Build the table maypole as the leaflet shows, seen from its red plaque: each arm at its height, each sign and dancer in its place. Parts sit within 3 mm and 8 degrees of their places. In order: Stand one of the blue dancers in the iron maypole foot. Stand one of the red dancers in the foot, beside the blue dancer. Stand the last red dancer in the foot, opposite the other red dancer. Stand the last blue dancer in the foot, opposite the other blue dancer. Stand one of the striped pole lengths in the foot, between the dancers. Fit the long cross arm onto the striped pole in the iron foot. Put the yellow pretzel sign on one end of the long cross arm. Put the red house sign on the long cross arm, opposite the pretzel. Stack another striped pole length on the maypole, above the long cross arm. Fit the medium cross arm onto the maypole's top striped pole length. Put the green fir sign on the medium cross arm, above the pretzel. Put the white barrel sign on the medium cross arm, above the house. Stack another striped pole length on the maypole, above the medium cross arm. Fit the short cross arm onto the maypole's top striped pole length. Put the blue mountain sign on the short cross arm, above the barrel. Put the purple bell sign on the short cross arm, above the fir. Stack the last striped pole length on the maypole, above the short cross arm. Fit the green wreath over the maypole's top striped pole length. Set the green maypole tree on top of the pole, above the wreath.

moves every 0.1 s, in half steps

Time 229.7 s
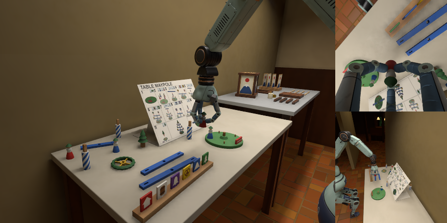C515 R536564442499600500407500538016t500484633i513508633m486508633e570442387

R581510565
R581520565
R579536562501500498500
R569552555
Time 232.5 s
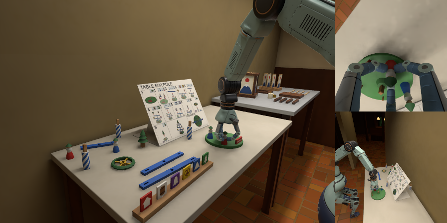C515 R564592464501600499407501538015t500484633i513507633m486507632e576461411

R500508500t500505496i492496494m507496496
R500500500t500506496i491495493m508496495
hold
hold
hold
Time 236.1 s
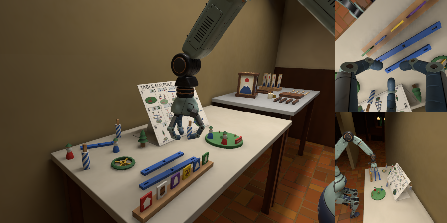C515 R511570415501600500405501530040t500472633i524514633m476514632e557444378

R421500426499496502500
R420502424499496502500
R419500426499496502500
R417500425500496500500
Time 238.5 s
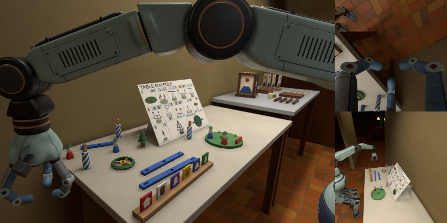C515 R434575343500600500402500518040t500472633i524514633m476514632e518490344

B523491487
B535486481
B545482476
B552480472
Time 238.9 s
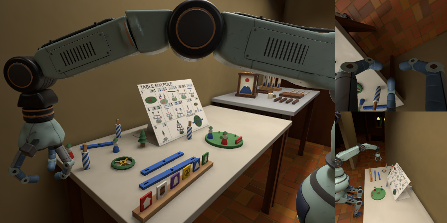C515 R425575364500600500403500523040t500472633i524514633m476514632e509490360

B556478469
B558477468
B556477469
B551479471
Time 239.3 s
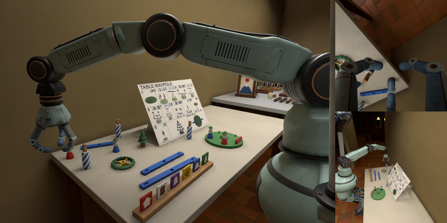C515 R411575402500600500405500532040t500472633i524514633m476514632e495490390

B543483476
B533487482
B521492488
B509497494
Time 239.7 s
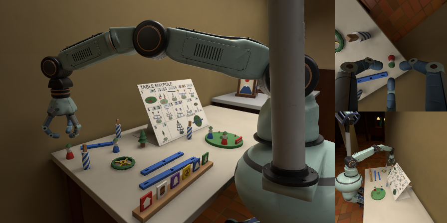C515 R405575426500600499407501538040t500472633i524514633m476514632e487490409

hold
hold
R500500500
hold
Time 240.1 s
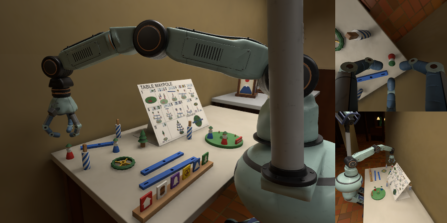C515 R405575426500600500407500538040t500472633i524514633m476514632e487490409

hold
hold
R497510503
R496520509
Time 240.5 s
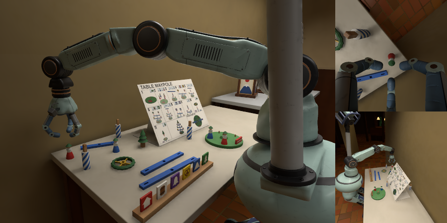C515 R404576427500600500407500538040t500472633i524514633m476514632e487492410

R496524509
R496518507
R497510503
R498502501
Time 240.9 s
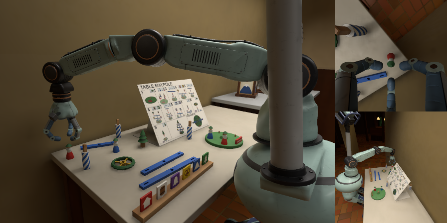C515 R404579428500600500407500538040t500472633i524514633m476514632e486496410

hold
hold
R497522510t500501499
R495544519t500503499i497498498m503498499
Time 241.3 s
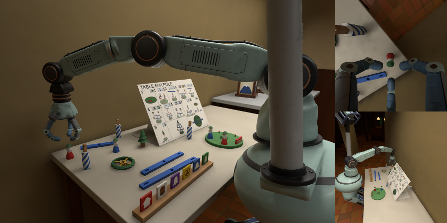C515 R403581429500600500407500538040t500472633i524514633m476514632e486498411

R496560515499502502500t500502500i498499500m502499500
R498562506t500503499i497498498m503498499
R500554500t500505498i494496497m505497497
R500538500t500501500i499499500m501499500
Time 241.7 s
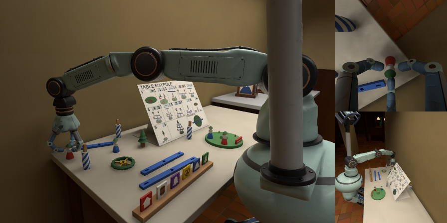C515 R403594431500600500408500539032t500476631i520512631m479512631e485509412

R499518502t500499501i502501501m499501501
Ri503502502
R500500500t500498501
Rm499500501
Rt500506500i496498500m503498500
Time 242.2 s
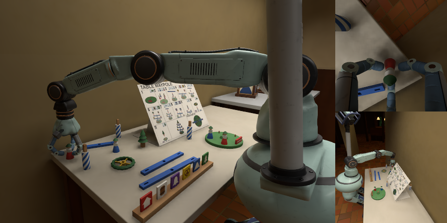C515 R403596431499600500408500539034t500475633i521513632m478513632e485510412

Rt500506500m504497500
hold
Rt500503500i496498500m504498500
Rt500503500i496498500m504498500
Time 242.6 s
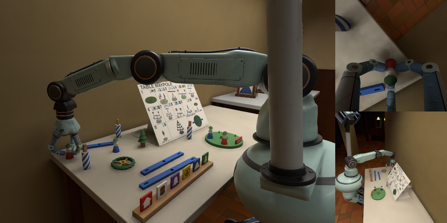C515 R403596431499600500408500539024t500481633i517511632m482510632e485510412

Rt500503500i496498501
Rt500504500i496497500m504498500
Rt500499500i501500500m504498500
Rm504498501
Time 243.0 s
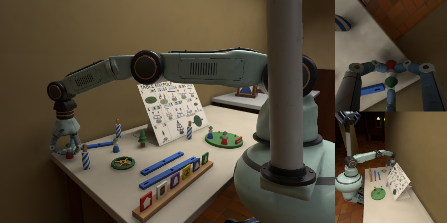C515 R403596431499600500408500539016t500484633i514509633m487508632e485510412

Rm504497501
Rt500502499i497498499m501499499
Rt500505498i493496497m503498496
Rt500506497i492495496m504498495
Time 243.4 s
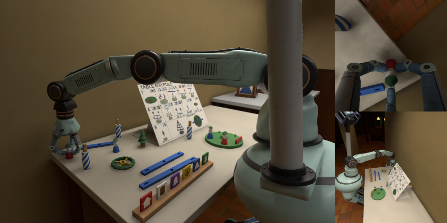C515 R403596431499600500408500539016t500482633i515509633m489506632e485510412

hold
R500500500m504498497
R502492501m504498498
R504484501
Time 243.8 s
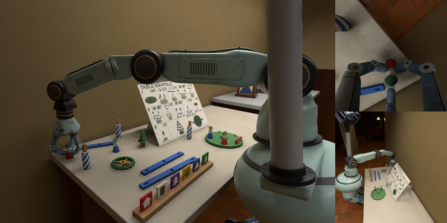C515 R403595431499600500408500539015t500483633i514509633m489506631e485509412

R505468503
R509452504
R524430510
R543412517
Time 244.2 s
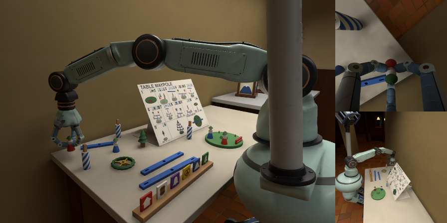C515 R406585432499600500408499539015t500483633i514509633m489506632e487496413

R558406523
R570414526t500506496i492495494m505497497
R581428531t500507496i491494493
R588442535m506497497
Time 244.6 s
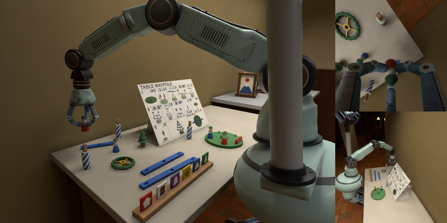C515 R420567438498600500408499539014t500484632i513509632m489506632e498469416

R594454537m506497496
R597460540
R598464542
R599464540501498496500
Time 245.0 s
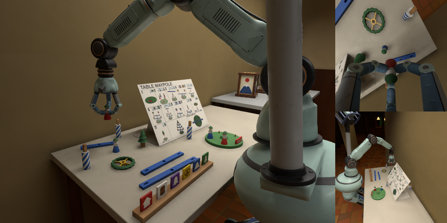C515 R441558447498600500408499539014t500484632i513509632m489506632e512451419

R599466540
R601468541
R602474543
R602482543
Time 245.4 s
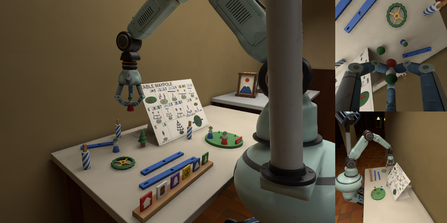C515 R463551456499600500407499538014t500484632i513509632m489506632e526440420

R600492543
R603502541
R605510542
R601516541
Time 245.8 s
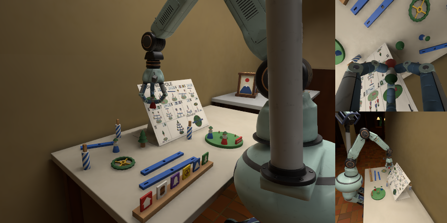C515 R485551465499600500407499538014t500484632i513509632m489506632e538434421

R600520543
R600522543
R603522541i491494493m505497497
R601522541
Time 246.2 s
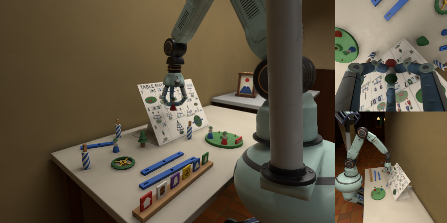C515 R508556474499600500407499538014t500484632i513509632m489506632e545432424

R601522541
R601522541
R603522541
R603522541
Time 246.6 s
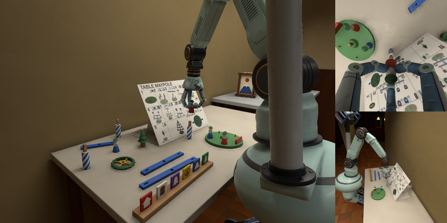C515 R530560483499600500407499538014t500484632i513509632m489506632e550432429

R598526542
R597534542
R593546539
R588556535
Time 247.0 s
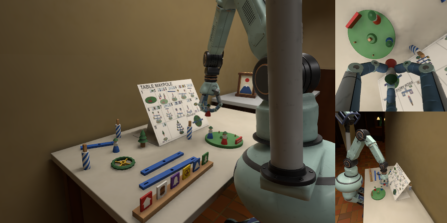C515 R551568491499600500407499538014t500484632i513509632m489506632e556436438

R579568531
R565572527501500498500
R542566519
R520552509
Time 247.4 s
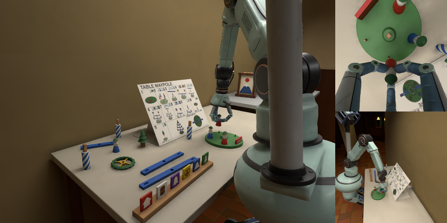C515 R565582497499600499407500538014t500484632i513509632m489506632e561446452

R506528502t500507495i491494492m505498497
Rt500506496i492495493m504499498
Rt500504497i493495494
hold
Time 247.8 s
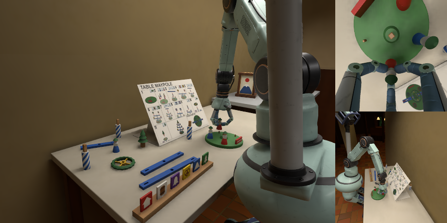C515 R566586497500600500407500538014t500484632i513509632m489506632e561448454

hold
R500504500
R502506501
R502508499
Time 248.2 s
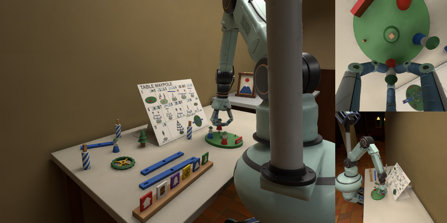C515 R566587497500600500407500538014t500484632i513509632m489506632e561448454

R502508499
R501510498498500499500
R500510500
R500510500
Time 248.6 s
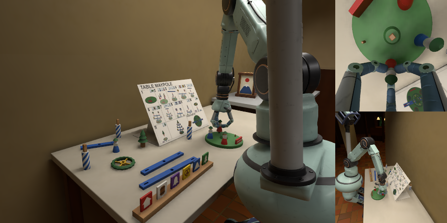C515 R566589497500600499407500538014t500484632i513509632m489506632e561450456

R500510500
R500510500
R500510500
R500508500
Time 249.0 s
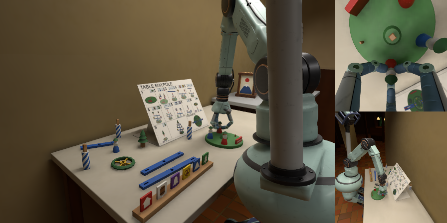C515 R566591497500600499407500538014t500484632i513509632m489506632e561451457

R500506500
R500506500
R500506500
R500500500t500505497
Ri492495494m505499498
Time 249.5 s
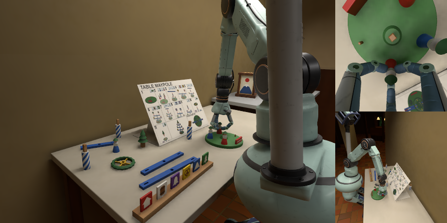C515 R566591497500600499407500538014t500484632i513509631m489506632e561452457

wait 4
Rt500504498i494496496m504499498
Rt500501500i498499499m501500500
Rt500499500i501501500m499501500
Rt500496500i503502500m497502500
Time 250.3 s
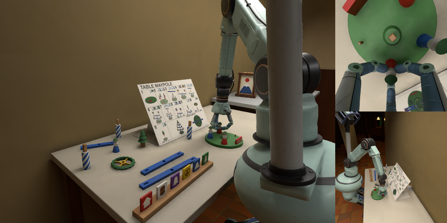C515 R566591497500600499407500538015t500484632i513509632m489507632e561452457

Rt500494500i505503500m494504500
Rt500489500i511505500m488507500
Rt500491501i509504501
Ri506502501
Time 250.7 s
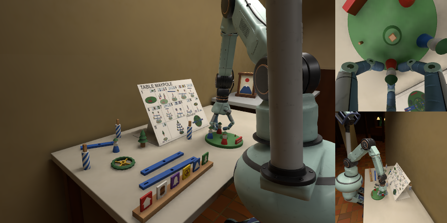C515 R566592497500600499407500538035t500474632i522513632m479512632e561452457

hold
hold
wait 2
R500494500
R501470498
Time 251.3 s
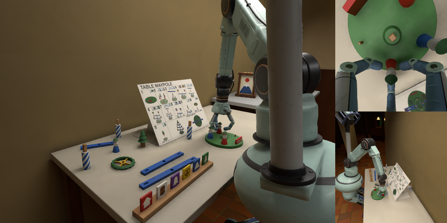C515 R566591497500600499407500538040t500472633i524514632m476514632e561451457

R495442495
R481426478
R465426462500498500500
R446442447500496500500
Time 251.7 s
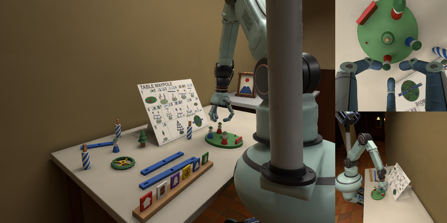C515 R562577493500600500407500537040t500472633i524514632m476514632e560441446

R430462434
R421476430498496499500
R418484433
R414490434499496502500
